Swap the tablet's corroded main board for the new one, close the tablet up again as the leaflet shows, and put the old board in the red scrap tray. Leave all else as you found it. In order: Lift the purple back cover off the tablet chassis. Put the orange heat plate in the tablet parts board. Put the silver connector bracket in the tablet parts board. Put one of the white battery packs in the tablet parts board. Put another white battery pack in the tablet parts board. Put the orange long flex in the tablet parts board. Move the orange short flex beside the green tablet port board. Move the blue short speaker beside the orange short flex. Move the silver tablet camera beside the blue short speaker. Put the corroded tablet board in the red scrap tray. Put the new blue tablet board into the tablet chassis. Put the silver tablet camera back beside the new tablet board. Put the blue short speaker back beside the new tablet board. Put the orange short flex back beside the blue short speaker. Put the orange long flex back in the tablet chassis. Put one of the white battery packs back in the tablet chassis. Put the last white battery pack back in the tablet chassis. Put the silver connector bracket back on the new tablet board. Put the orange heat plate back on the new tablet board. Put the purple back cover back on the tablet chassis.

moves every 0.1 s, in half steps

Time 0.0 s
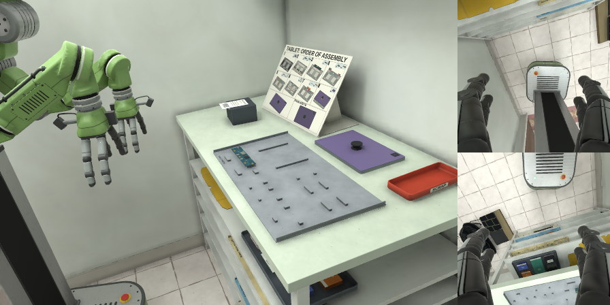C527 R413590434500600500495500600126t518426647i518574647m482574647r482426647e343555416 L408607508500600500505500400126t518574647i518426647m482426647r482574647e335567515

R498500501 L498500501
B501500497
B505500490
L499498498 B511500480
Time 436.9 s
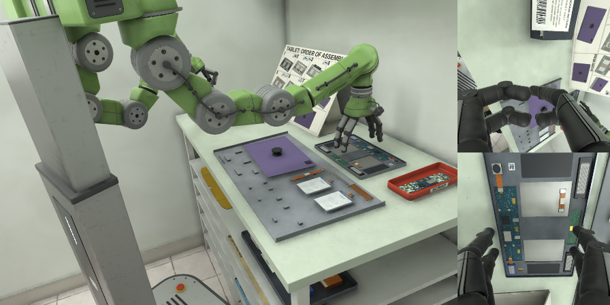C527 R589623490500600500405500468123t518431648i518570648m482570648r482430648e519574460 L472590561549587499586452518000t500500647i518489608m482489608r482511609e404588521

hold
Rm500502499r500498499
Rt500502500i500499500m500499500r500501500e501510502
R496498495t500514500i500493500m500493500r500507500
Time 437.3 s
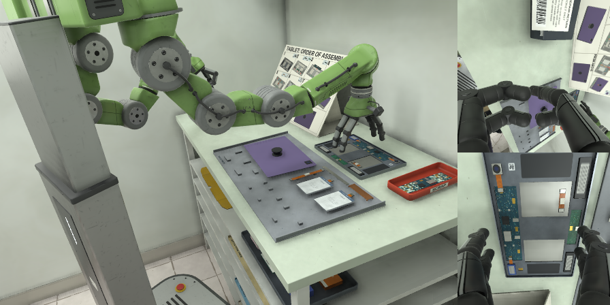C527 R589623490500600500405500468126t518427647i518572647m482573647r482427647e519574460 L472590561549587499586452518000t500500647i518489608m482489608r482511609e404588521

R495498487t500513500i500488500m500488500r500511500
R494498477t500511500i500489500m500489500r500510500
R493502469t500506499i500489499m500489499r500510499
R492502465t500505500i500489500m500489500r500510500
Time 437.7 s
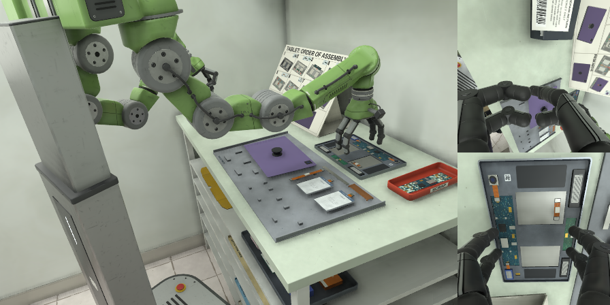C527 R588623485500600500405500468100t518442647i518558647m482558647r482441647e518577458 L472590561549587499586452518000t500500647i518489608m482489608r482511609e404588521

R489502464t500504500i500489500m500489500r500510500
R488502462t500505500i500488500m500488500r500511500
R490502461t500507500i500488496m500488497r500511500
R491504463t500508499i500488491m500488492r500511495
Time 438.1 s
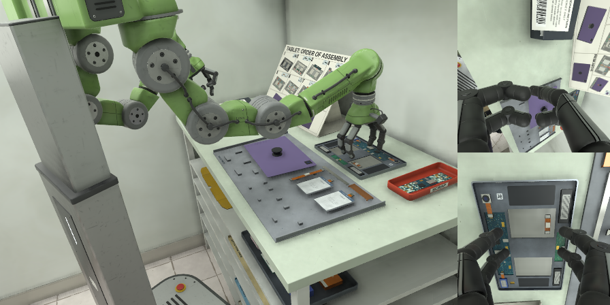C527 R586624477501600500405501468078t518448647i518543645m482543645r482454647e515579454 L472590561549587499586452518000t500500647i518489608m482489608r482511609e404588521

R491508463t500508500i500487485m500487486r500511490
R493508464t500508497i500489488m500489487r500512485
R494510466t500509494i500490492m500490491r500511488
R494512470t500509490i500490497m500490496r500510492
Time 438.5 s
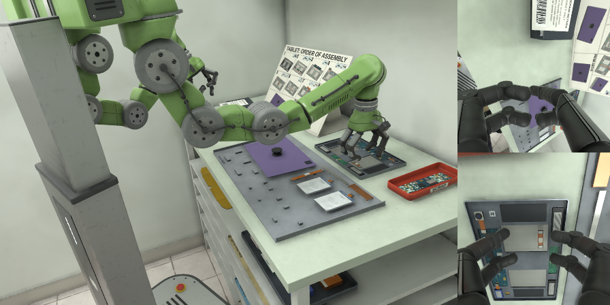C527 R585626470500600500405500468053t518460642i518529631m482529631r482469632e513581450 L472590561549587499586452518000t500500647i518489608m482489608r482511609e404588521

R490514474t500511487i500490499m500490499r500510497
R492512477t500511490i500488500m500488500r500511499
R496512482t500509494i500489500m500488500r500512500
R498512490t500506498i500495500m500495500r500511500
